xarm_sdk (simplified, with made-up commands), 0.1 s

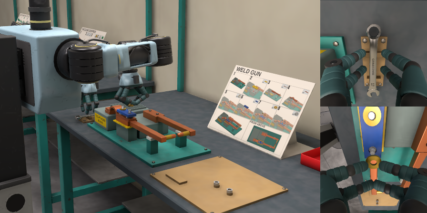R 430 52 139, -3 -18 -98, 99 -11 -1, 15, tips 19 -15 109, 19 15 109, -19 6 108, -19 -6 108. L 449 426 40, 0 0 -100, 11 99 0, 27, tips 19 22 131, 19 -22 131, -19 -22 131, -19 22 131. Base. Camera -527 -1288 611, 61 75 -27, 78 -63 1
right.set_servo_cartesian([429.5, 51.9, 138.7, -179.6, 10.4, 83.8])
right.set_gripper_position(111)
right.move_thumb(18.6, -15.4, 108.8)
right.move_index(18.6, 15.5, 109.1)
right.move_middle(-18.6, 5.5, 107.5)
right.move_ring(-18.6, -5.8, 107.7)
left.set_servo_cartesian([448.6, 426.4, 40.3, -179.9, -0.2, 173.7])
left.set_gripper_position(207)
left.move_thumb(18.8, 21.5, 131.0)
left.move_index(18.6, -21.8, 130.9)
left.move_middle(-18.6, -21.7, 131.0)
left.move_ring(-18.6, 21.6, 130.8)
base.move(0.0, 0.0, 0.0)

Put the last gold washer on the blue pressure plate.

right.set_servo_cartesian([429.8, 57.1, 134.9, -180.0, 10.1, 83.9])
right.set_gripper_position(0)
right.move_thumb(18.6, -10.4, 105.9)
right.move_index(18.6, 6.5, 103.2)
right.move_middle(-18.6, -0.1, 103.7)
right.move_ring(-18.6, -0.1, 103.9)
left.set_servo_cartesian([448.6, 426.5, 40.2, -179.9, -0.2, 173.6])
left.set_gripper_position(209)
left.move_thumb(18.8, 21.8, 131.1)
left.move_index(18.6, -22.5, 131.4)
left.move_middle(-18.6, -22.3, 131.4)
left.move_ring(-18.6, 22.2, 131.6)
base.move(0.1, -0.2, 0.0)
